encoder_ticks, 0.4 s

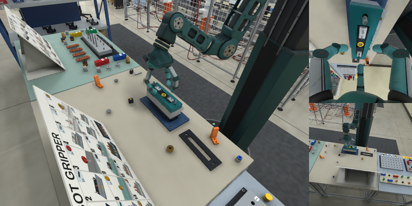R joints -8 12 111 14 -90 -165, 459 131 129, -19 32 -93, -98 -10 17, 68, tips 0 -43 149, 37 21 148, -35 20 148. Torso joints 737. Base. Camera 595 658 551, -13 -72 -68, -99 14 4
1953,2184,3310,2202,1028,175,68,0,-43,149,37,21,148,-35,20,148,737,0,0,2048

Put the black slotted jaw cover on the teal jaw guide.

1700,2148,3395,2044,1046,231,87,0,-51,153,45,26,153,-46,26,153,737,0,0,2048
